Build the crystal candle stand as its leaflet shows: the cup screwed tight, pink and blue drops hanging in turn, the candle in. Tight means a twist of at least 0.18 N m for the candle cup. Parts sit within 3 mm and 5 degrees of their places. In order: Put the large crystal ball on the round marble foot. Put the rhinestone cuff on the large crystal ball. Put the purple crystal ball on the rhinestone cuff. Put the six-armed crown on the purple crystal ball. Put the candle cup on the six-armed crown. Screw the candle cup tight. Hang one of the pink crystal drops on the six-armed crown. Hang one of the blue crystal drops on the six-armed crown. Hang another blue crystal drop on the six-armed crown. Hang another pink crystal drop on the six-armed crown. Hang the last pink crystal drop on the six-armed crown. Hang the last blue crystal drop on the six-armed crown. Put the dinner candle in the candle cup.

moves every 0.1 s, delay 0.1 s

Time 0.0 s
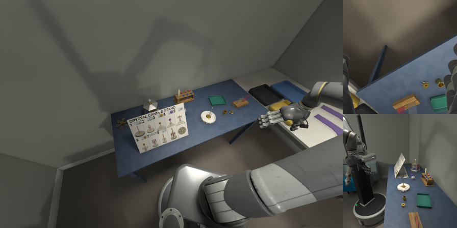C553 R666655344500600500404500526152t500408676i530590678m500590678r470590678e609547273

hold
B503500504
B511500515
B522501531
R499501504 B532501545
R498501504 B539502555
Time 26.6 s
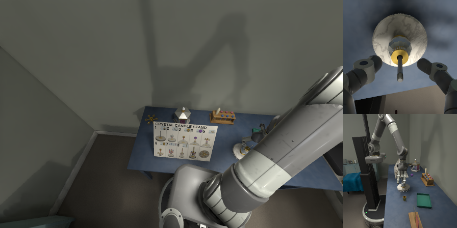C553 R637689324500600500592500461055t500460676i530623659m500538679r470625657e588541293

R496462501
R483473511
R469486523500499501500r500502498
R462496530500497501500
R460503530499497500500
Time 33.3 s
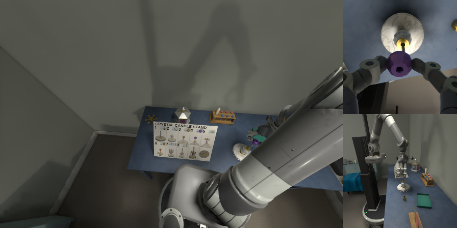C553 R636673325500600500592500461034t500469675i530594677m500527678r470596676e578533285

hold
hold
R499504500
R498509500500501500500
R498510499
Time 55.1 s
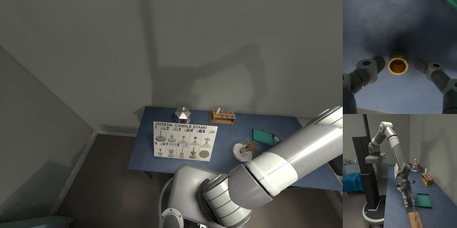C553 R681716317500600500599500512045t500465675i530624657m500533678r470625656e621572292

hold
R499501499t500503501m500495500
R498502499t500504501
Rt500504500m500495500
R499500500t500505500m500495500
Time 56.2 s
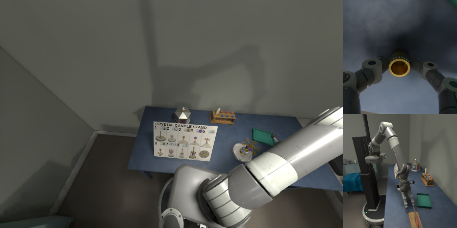C553 R681717316500600500599500512029t500472676i530624657m500524679r470625657e621572292

R500499500t500527488i500492506m500460479r500493506
R499491500500497500500t500527488i500492506r500492506e499494495
R498481499500491500500i500492506r500492506e496486491
R497472498500480500500t500526489i500492505m500460480r500492506e493480488
R494468500500470500500i500492505r500492505e492477484
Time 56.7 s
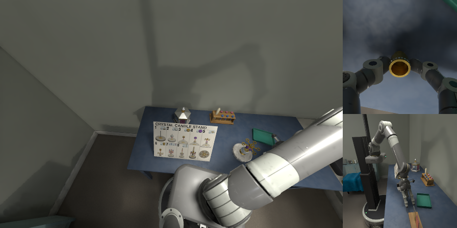C553 R680713316500600500598500519025t500475675i530614665m500523677r470614665e620569290

R492469501500466500500i500492505r500492505
R490472501499464500500i500492505r500492505
R488475501499464500500i500492505r500492505
R487477502500464501500i500491504
R487479502500465501500
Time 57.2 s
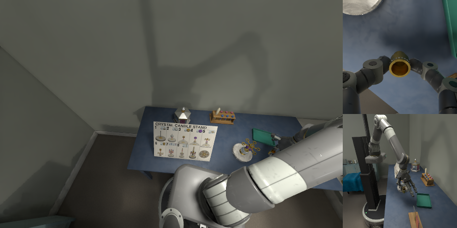C553 R676697317501600500567499574025t500475675i530602673m500523677r470603673e615557282

R488481502499465501500i500495502r500499500
R486482503499464500500
R484484503500465500500
R484485503500465501500r500497501
R485486503500464501500
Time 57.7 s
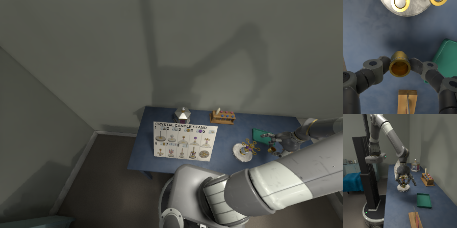C553 R667686318501600500504500600025t500475675i530595676m500523677r470599674e610549274

R484487503500464500500
R482487502500465500500r500497501
R481488503499465501500
R482489505499465501500
R481489505500464500500
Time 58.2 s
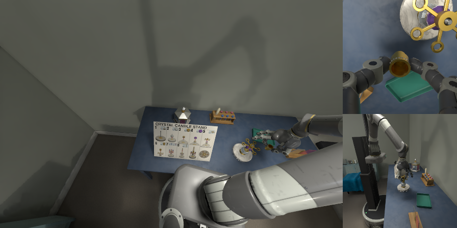C553 R658679319501600500438500579025t500475675i530595676m500523677r470595676e606543268

R478488503500464500500
R476489503500465500500e492493488
R475491505500465501500
R473493505500467501500
R473493505500470500500
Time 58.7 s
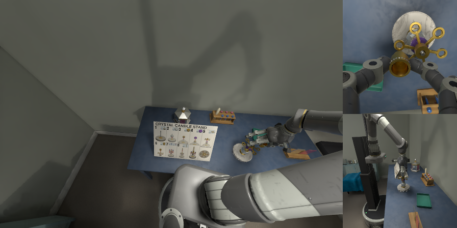C553 R645673321500600500402500521025t500475675i530595676m500523677r470594676e600538262

R478497503500478500500
R486502501500487501500
R494503500500494501500
R498501500
hold
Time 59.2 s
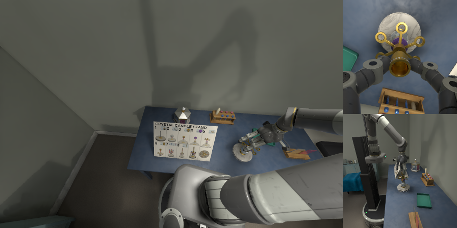C553 R636672323500600501401500484025t500475675i530595676m500523677r470594676e597536261

hold
R501505501
R501509501
R501510501
R500508500
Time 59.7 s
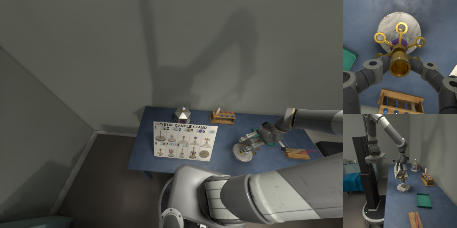C553 R636674323500600501401500484025t500475675i530595676m500523677r470594676e598537261

R500504499
hold
hold
R499501499500523500500
R500501499500546500500
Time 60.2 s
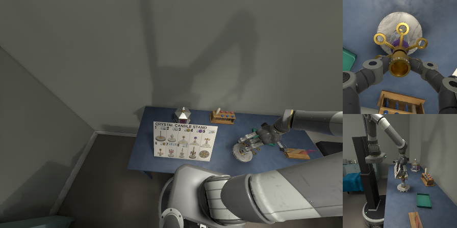C553 R636676323500600501401500484025t500475675i530595676m500522677r470594676e600538262

R499500499500553500500
R499500500500554500500
R499500500499554500500
R499500500499553500500
R500500500500553500500
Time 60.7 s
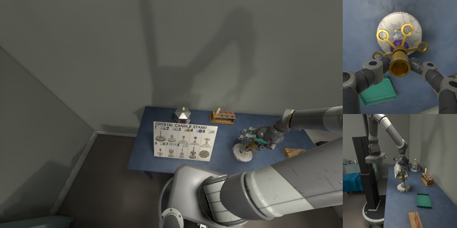C553 R636676323500600501431500572025t500475675i530595676m500523677r470594676e594536269

R499500500500554500500
R499500500499553500500
R499500500499553500500e492498510
R499500500500553499500
R500500500500553500500
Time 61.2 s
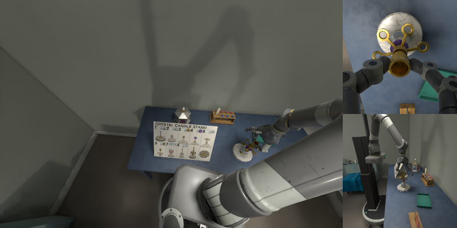C553 R636676324500600500527500596025t500475675i530595676m500523677r470594676e589534275

R500500500500553500500
R500500500499553500500
R499500500500552500500
R499500500500552500500
R500500500500553500500
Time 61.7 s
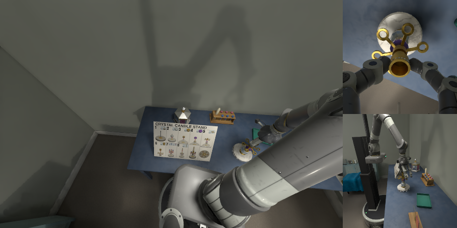C553 R637676324500600500596500527025t500475675i530595676m500523677r470594676e584534281

R500500500500553501500
R500500500500553501500e495501509
R500500500500553500500
R500500500500553500500
R500500500500553500500
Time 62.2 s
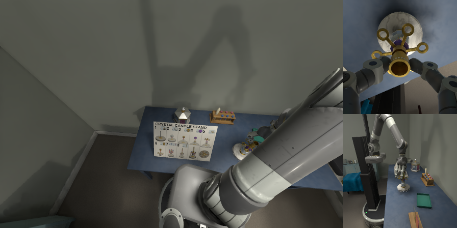C553 R637677323500600500572500431025t500475675i530595676m500523677r470594676e580534287

R501500500500553500500
R501500500500553500500
R500500500500553500500
R500501501500549500500e492503510
R500500501500530500500
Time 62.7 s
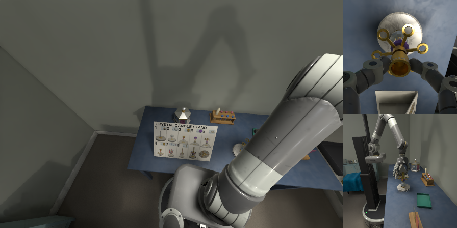C553 R637677323499600500477500403025t500475675i530595676m500523677r470594676e574536295

hold
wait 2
Rt500513496m500478492
Rt500501500m500499500
Rt500498500m500501500
R500501500t500497500m500502500
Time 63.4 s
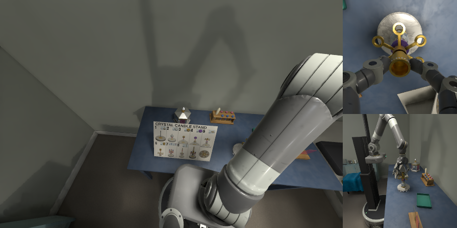C553 R636676323499600500452500412026t500474675i530595676m500524678r470594676e573536296

R500501500t500496500m500502500
Rt500493500i500509496m500506500r500509496
Ri500519490m500507500r500519490
Rt500496500i500520489r500520489
Ri500516489m500502500r500516489
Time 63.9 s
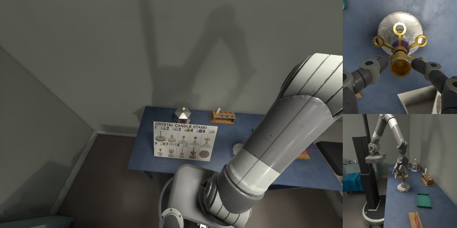C553 R636677323499600500453500412039t500468675i530602673m500530678r470602673e573536296

Ri500512491r500512491
R500500500500489500500i500509493r500510492
R500500500500468500500i500507494
R500499500500453500500r500503497
R499499499500448500500i500503497
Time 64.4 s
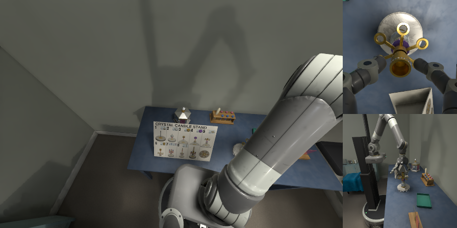C553 R637677323499600500474500403043t500466675i530622659m500532678r470623658e575536294

R499499499500449500500r500501499
R499500500500449500500r500504497
R500500500500449500500i500504496
R500499500500449501500r500502498
R499499500500449501500
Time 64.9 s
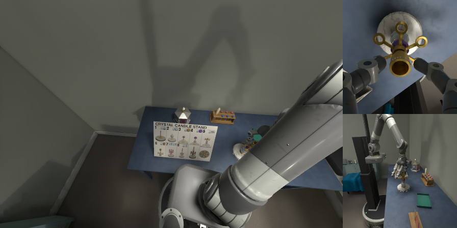C553 R637676323500600499567499426043t500466675i530622659m500532678r470624658e579534288

R500499500500449500500i500504496e510498486
R500499500500449500500
R500500500500450501500
R500501500500450501500
R500500499500449500500
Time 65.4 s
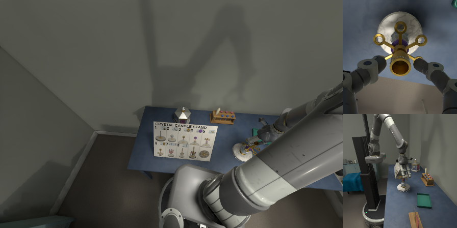C553 R636676324500600499599500517043t500466675i530622660m500532678r470625657e584534281

R500500499500449500500
R500500499500449500500
R500500500500450500500
R500500500500450500500
R500500500500449501500
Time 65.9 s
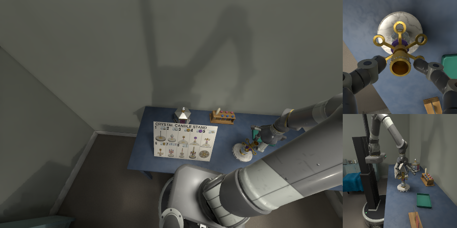C553 R636676324501600500540500592043t500466675i530622660m500532678r470625657e588534276

R500500500500449501500
R501500500500449500500e511503487
R500500500500449500500
R500500499500450500500
R500500500500450500500
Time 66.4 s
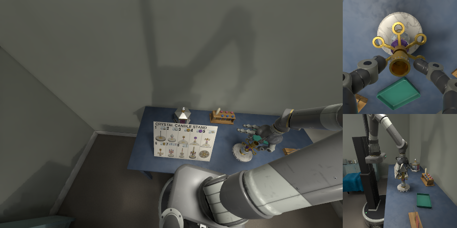C553 R636676323500600500444500583043t500466675i530622660m500532678r470625657e594535269

R500500500500449500500
R500500500500449500500
R500500500500461500500
R500500500500482500500
hold
